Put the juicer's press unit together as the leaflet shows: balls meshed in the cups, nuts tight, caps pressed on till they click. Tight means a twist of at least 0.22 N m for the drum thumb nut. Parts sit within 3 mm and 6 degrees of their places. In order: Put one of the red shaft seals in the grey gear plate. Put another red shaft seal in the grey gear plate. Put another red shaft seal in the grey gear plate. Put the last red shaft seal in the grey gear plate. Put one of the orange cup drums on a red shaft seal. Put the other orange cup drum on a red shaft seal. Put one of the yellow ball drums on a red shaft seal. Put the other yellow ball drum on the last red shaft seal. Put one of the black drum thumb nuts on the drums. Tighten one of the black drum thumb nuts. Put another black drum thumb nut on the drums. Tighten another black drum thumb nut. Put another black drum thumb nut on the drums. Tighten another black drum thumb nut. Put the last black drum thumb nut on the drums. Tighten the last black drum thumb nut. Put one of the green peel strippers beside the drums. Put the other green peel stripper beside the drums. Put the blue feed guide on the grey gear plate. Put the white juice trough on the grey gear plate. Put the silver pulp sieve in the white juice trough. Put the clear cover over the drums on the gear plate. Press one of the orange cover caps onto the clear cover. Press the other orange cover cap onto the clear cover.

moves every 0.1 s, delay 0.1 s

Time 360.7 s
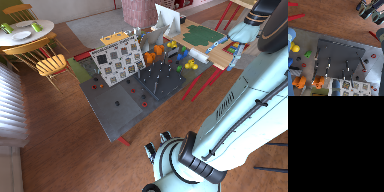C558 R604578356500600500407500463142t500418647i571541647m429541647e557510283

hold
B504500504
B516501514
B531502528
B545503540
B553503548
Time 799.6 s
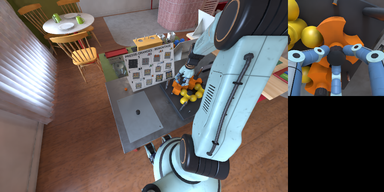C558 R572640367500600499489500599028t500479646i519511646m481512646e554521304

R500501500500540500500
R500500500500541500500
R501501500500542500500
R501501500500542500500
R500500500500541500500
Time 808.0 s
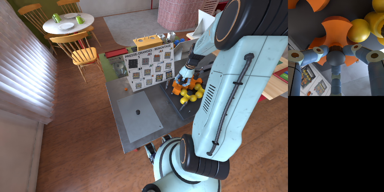C558 R572640367500600500443500418029t500477646i519511646m480511646e554521304

R500500500500513500500
R500501500500519500500
R500501500500523500500
R500501500500528500500
R500501500500531500500
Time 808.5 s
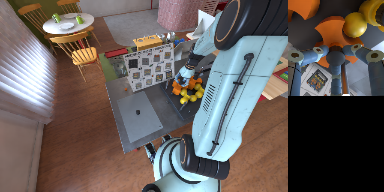C558 R572640367500600500420500440029t500477646i519511646m480512646e554521304

R500501500500531500500
R500501500500532500500t500506498i492496497m507494497
R500501500499532500500t500507497i490495496m508494496
R501501500499532500500m509493496
R501501500500532500500i490494496
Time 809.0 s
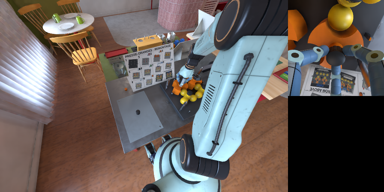C558 R572640367500600500400500496028t500477646i519511646m480511646e554521304

R500501500500532500500
R500501500500532500500
R501501500500532500500
R501501500500532500500
R501500500500532500500
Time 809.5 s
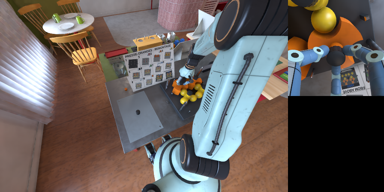C558 R572640367500600500416500554028t500478646i519511646m480511646e554521304

R501501500500532500500
R501501500500532500500
R501501499500532500500
R501501499500532500500
R500500499500532500500
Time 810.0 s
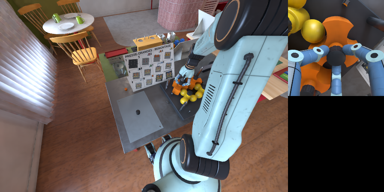C558 R572640367500600500462500593028t500478646i520510646m481512646e554521304

R500501500500532500500i488496495m507491496
R500501500499533500500
R500501499499530500500
R501501499500522500500i487498495m506489496
R501500499500515500500
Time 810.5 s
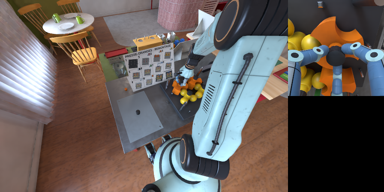C558 R572640367500600500518500598029t500478646i521507646m482514646e554521304

R500500500500499500500i486501496m505486496
R500500500
Ri485502495
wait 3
Rt500511495i480498491m514486491
Rt500517493i474494487m520483487
Rt500517492i474494486m521483486
Ri474494486
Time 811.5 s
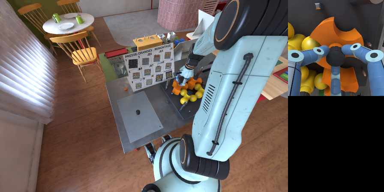C558 R572640367500600500520500598027t500479645i519509645m480511646e554521304

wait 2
R501500500500502500500
R501500500500503500500
R501500500500504500500
R501500500500504500500
R501500500500504500500
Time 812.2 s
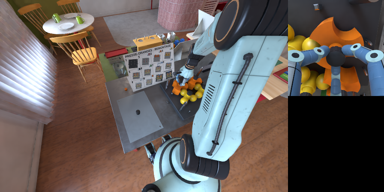C558 R572640367500600500525500597027t500479645i519509645m480511646e554521304

R501500500500504500500t500516493i473495487
R501500500500505500500
R501500500500505500500
R501500500500504500500
R501500500500504500500
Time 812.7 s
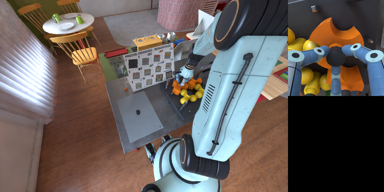C558 R572640367500600500532500595027t500479646i519509646m480511646e554521304

R501500500500505500500
R501500500500504500500
R501500500500503500500
hold
Rt500515493i473496487m520483487
